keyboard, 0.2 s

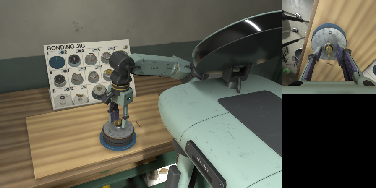R -35 618 806, 0 100 0, -76 0 65, 44. Base. Camera 726, 4 52 85, 100 -8 0

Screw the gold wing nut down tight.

> x35
